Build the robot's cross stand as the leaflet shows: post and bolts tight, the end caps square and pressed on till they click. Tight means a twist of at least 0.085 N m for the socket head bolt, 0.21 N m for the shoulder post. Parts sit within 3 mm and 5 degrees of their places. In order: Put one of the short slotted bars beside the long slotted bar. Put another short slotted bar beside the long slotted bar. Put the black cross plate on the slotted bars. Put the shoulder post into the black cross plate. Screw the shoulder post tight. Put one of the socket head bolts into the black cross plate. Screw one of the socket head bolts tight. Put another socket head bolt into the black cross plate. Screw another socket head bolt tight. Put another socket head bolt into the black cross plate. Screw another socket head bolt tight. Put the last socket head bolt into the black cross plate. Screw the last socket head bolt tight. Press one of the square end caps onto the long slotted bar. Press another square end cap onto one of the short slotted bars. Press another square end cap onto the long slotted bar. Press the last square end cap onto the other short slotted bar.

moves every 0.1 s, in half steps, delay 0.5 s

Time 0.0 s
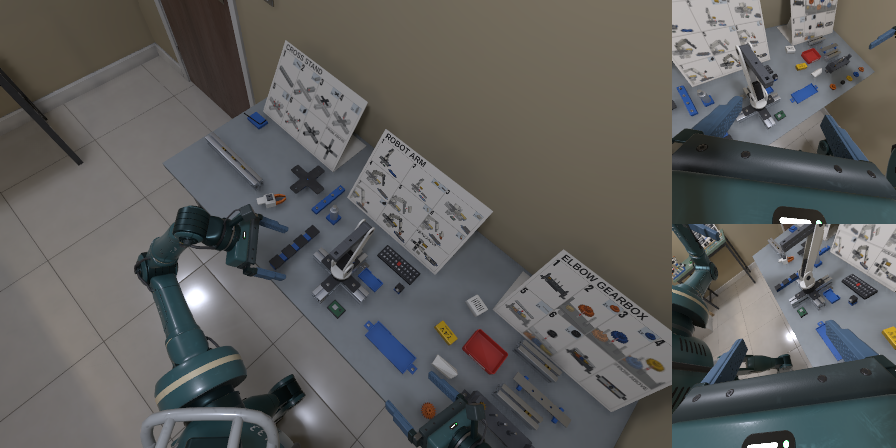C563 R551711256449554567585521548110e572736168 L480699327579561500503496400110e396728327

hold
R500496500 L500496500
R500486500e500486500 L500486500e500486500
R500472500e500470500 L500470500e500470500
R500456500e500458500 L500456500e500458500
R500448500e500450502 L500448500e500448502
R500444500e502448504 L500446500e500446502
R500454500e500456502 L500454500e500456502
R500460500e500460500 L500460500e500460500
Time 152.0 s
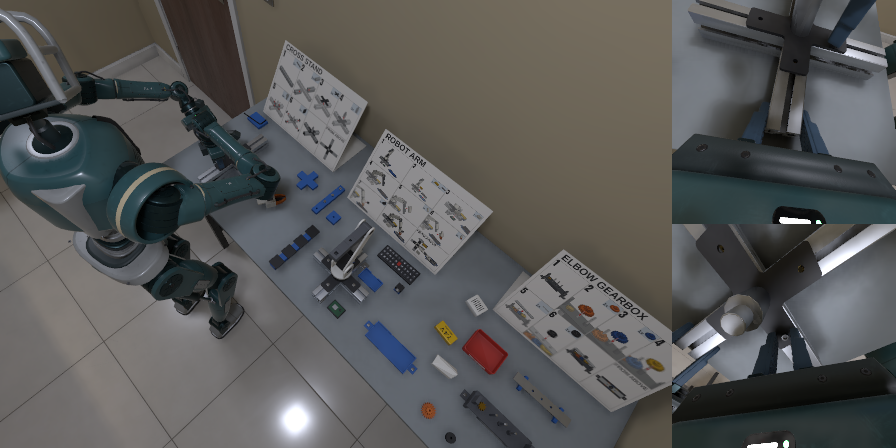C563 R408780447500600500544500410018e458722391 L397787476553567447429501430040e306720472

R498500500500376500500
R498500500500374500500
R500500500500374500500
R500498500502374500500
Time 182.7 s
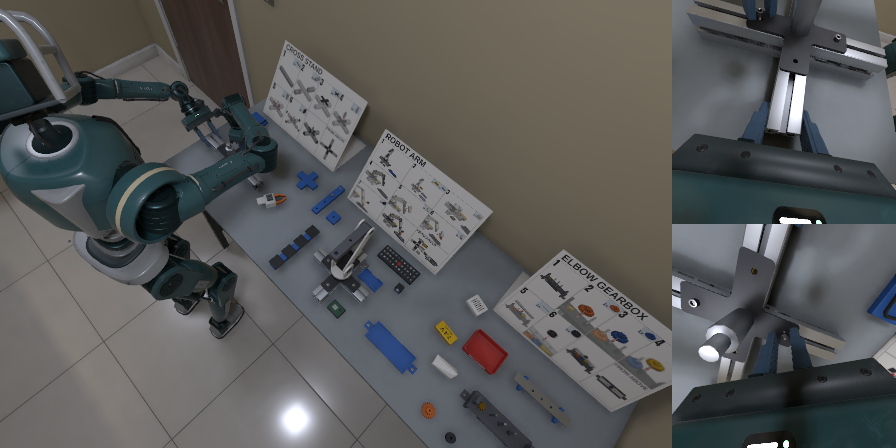C563 R428779467500600500505500600018e459704402 L397787475552567446428501431040e306720472

R500500500500426500500
R500500500500458500482
hold
R500500500500496500500
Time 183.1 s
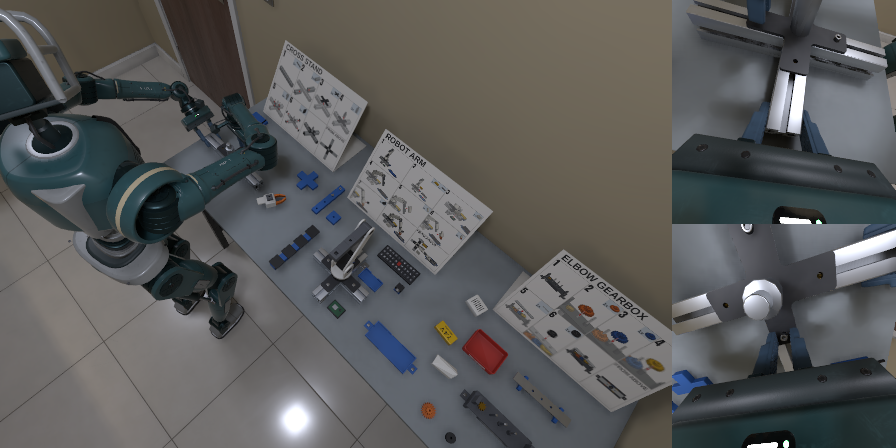C563 R428779467500600500425500566018e459702402 L397787475552567446428501431040e306720472

hold
R500502500500526500500
R500502500500574500500
R500502500498612500500
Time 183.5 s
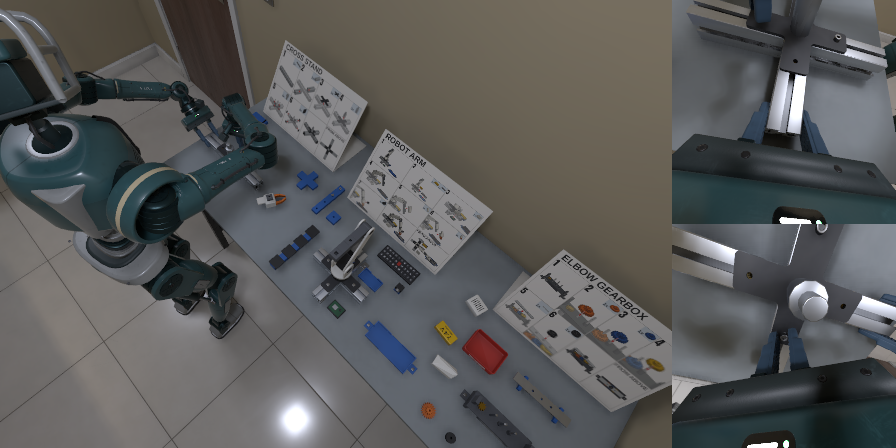C563 R428779467500600500403500524010e459701403 L397787475552566446428501431040e306720472

R500502500498624500500
R500502500498626500500
R500502500500626500500
R500502500500626500500
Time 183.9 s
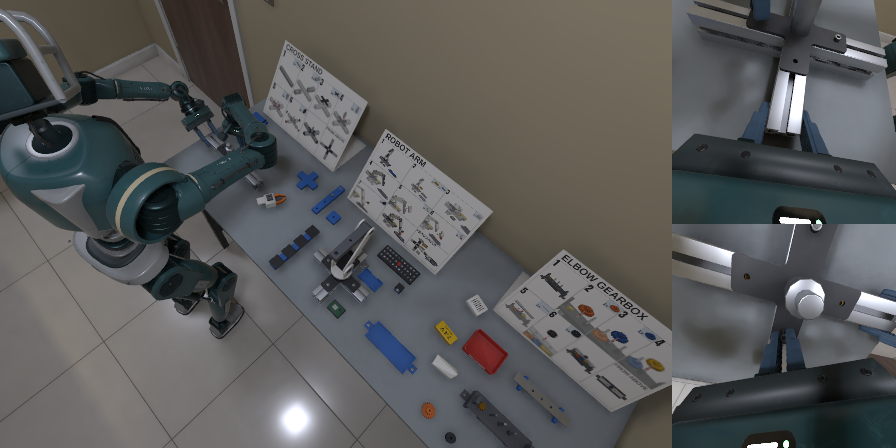C563 R428779467500600500407500536007e459701403 L397787475552566446428501431040e306720472

R500502500500626500500
R500502500498626500500
R500502500498626500500
R500502500498626500500
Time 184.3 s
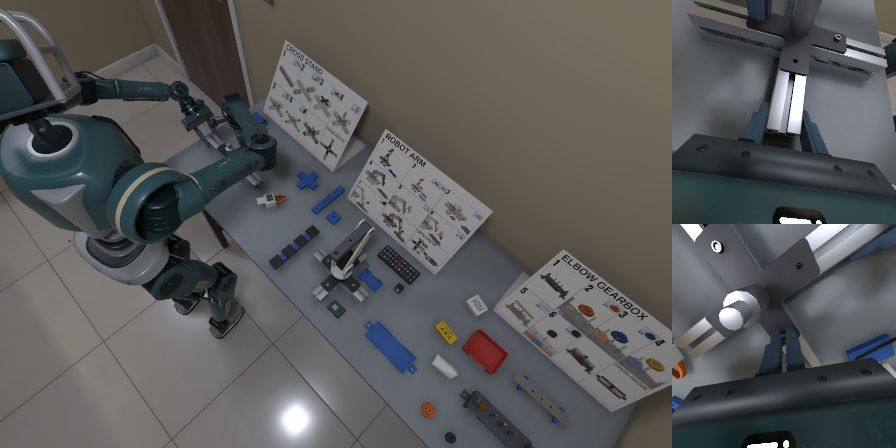C563 R428779467500600499468501595007e459703402 L397787475552566446428501431040e306720472

R500502500500624500500
R500502500500624500500
R500502500498626500500
R500502500498626500500
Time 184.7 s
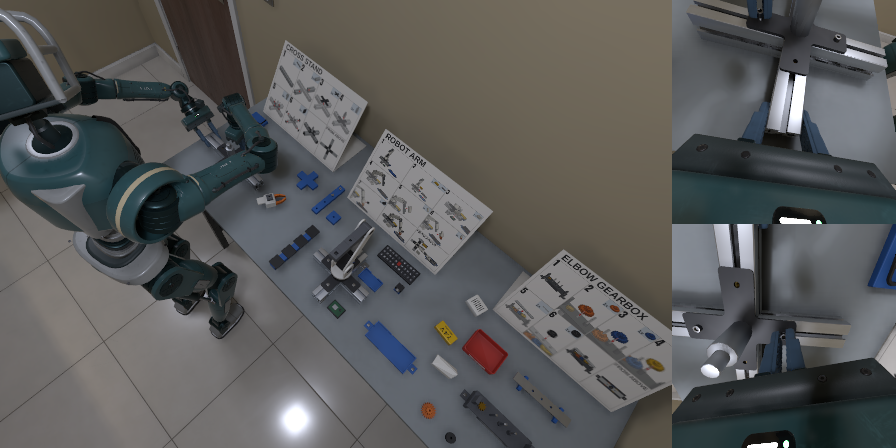C563 R428779467500600500555500584007e459705402 L397787475552566446428501431040e306720472

R500502500498626500500
R500502500498626500500
R500502500498626500500
R500502500498608500500
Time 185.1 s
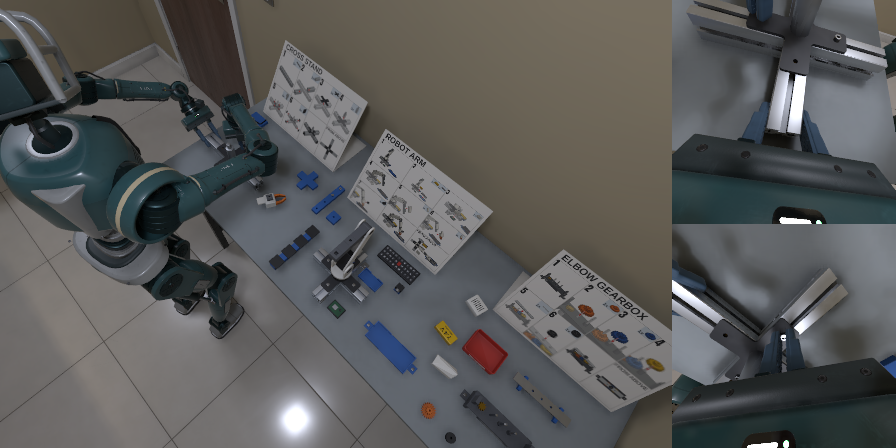C563 R428779467500600500599500510007e459707401 L397787475552566446428501431040e306720472

R500502500500576500500
R500502500500542500500
hold
R500502500500504500500
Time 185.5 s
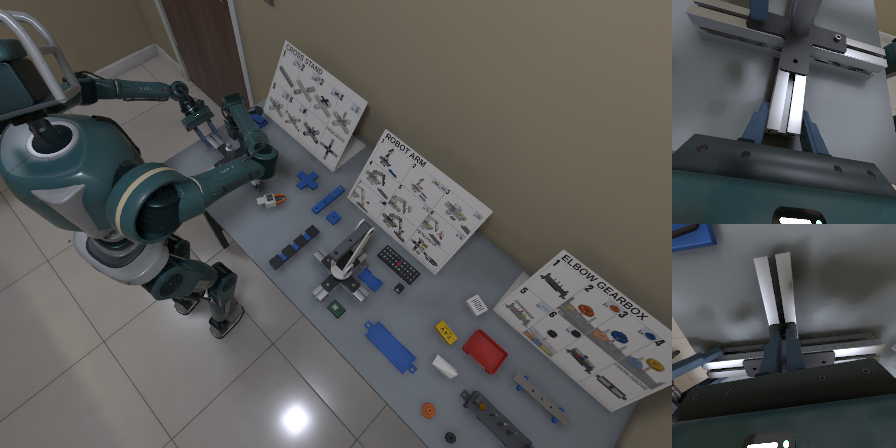C563 R428779467500600500570500428007e458709400 L397787475552566446428501431040e306720472

hold
hold
R500502500500500500510
hold
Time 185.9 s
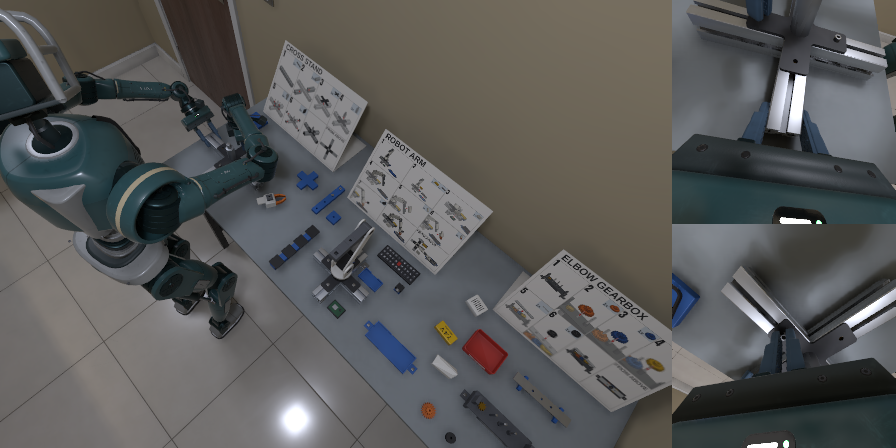C563 R428779467500600500529500404007e458711399 L397787475552566446428501431040e306720472

hold
hold
R500498500500472500500
R500498500500424500500
R500500500500388500500
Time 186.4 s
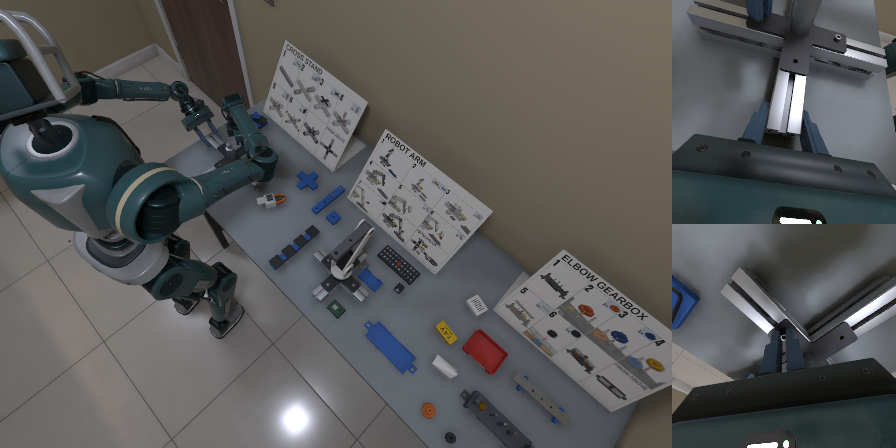C563 R428779467500600500528500404008e458711399 L397787475552566446428501431040e306720472

R500500500500376502500
R500500500502376502500
R500500500502376500500
R500500500502374500500
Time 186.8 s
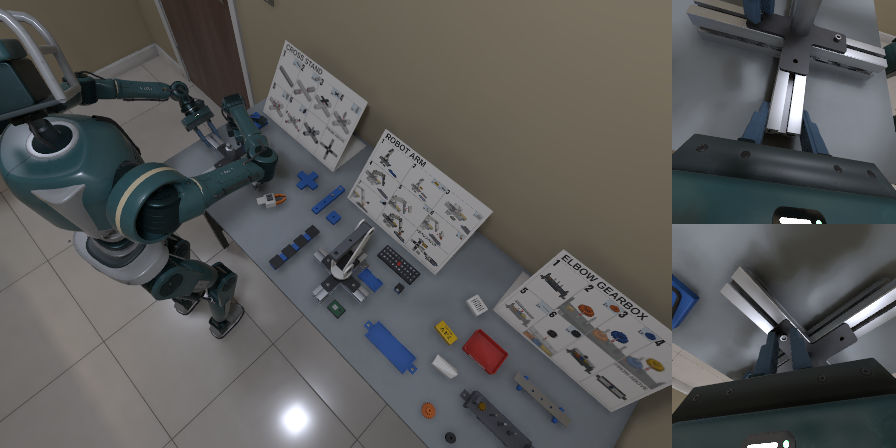C563 R428780467500600500534500406017e458711399 L397787475552566446428501431040e306720472

R498498500500374500500
R500500500500374500500
R500500500502374500500
R500500500502374502500
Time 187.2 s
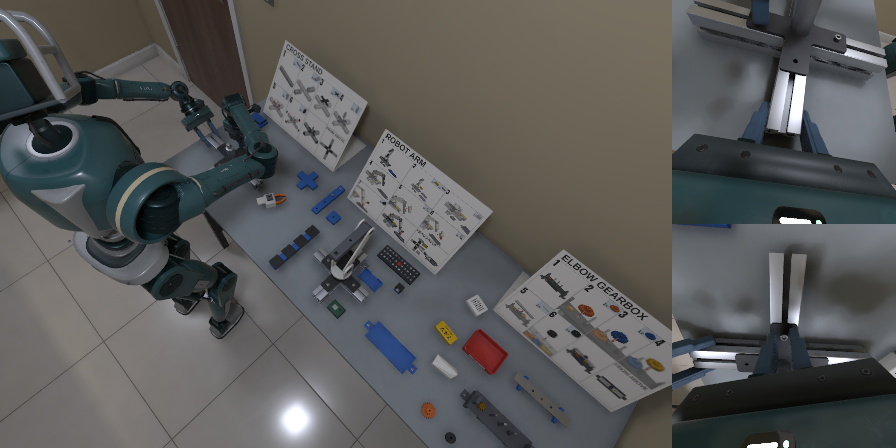C563 R428780467499600500592500462017e458709400 L397787475552566446428501431040e306720472

R500500500500374502500
R500500500500376500500
R500500500502376500500
R500500500502374500500
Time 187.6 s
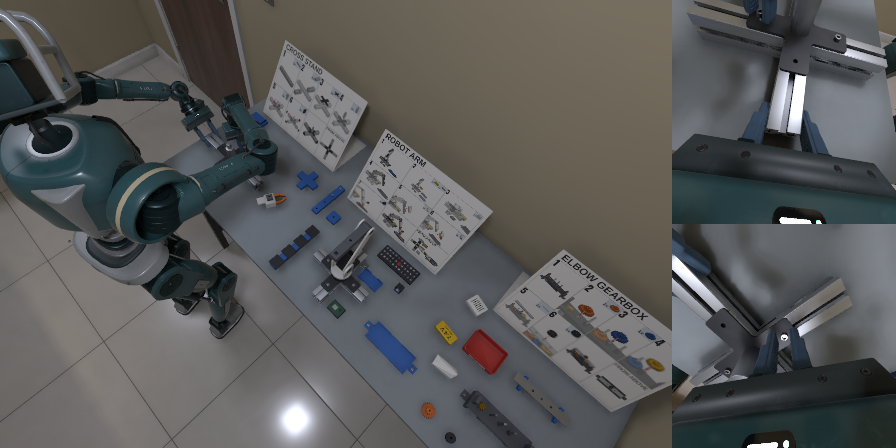C563 R428780467500600499587500549017e458706401 L397787475552566446428501431040e306720472

R500500500500374500500
R500500500500374500500
R500500500502374502500
R500500500502392502500
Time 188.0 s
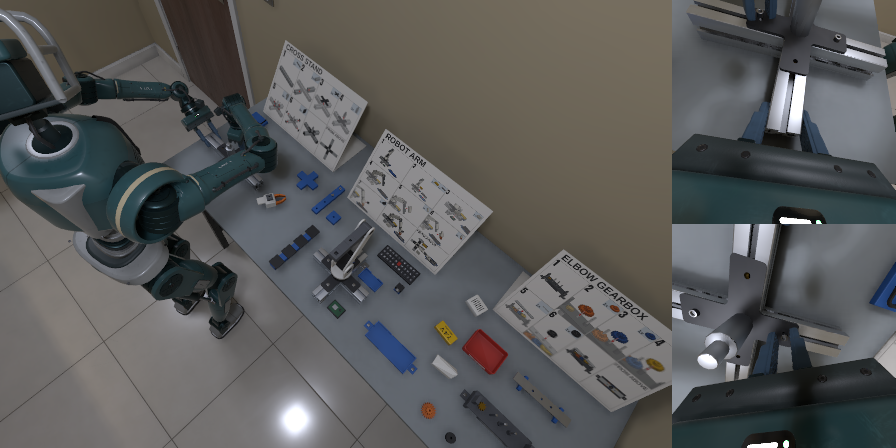C563 R428780467500600499516501599017e459704402 L397787475552566446428501431040e306720472

R500500500500424500500
R500500500500458500482
hold
R500500500500496500500
